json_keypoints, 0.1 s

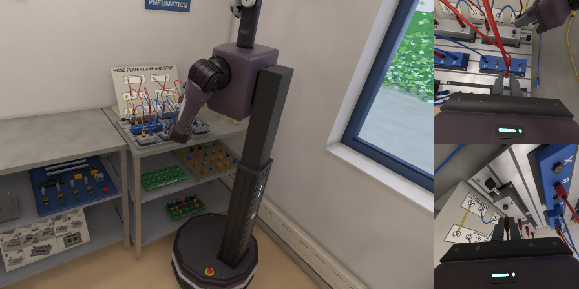R 532 -204 957, 42 39 -82, -68 73 0, 11. L 377 -119 983, 54 -19 -82, -33 -95 0, 12. Base. Camera -481 1031 1612, 43 -75 -51, -82 -56 14
{"right": {"points": [482.1, -250.8, 1054.9, 542.9, -215.1, 956.6, 521.7, -192.4, 956.7]}, "left": {"points": [311.8, -97.0, 1081.7, 371.5, -134.6, 983.3, 382.1, -104.0, 983.4]}, "base": [0.0, 0.0, 0.000]}

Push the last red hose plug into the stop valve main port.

{"right": {"points": [485.1, -247.8, 1053.8, 540.1, -210.4, 953.4, 526.2, -195.5, 953.4]}, "left": {"points": [311.6, -97.2, 1081.8, 373.4, -129.0, 983.5, 380.0, -110.0, 983.5]}}
